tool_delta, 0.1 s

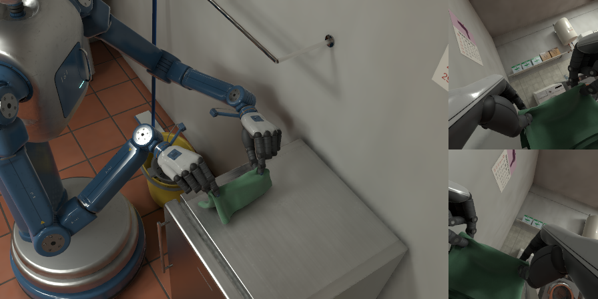R 20 1222 900, 63 63 -46, 36 -76 -55, 0, tips 16 57 174, 23 82 177, 10 64 89, -14 61 80, -31 59 72. L 168 1225 998, 13 65 -75, -37 73 57, 0, tips 27 -58 175, 24 -79 177, 10 -64 89, -14 -61 80, -31 -59 72. Camera 2176, 3 75 66, 100 -4 0

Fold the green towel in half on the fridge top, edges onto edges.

R501487496507501502500t508520493i504478491m500500500r500500500l501500500 L500514496493500498500t497479491i503523490m500500500r500500500l501500500
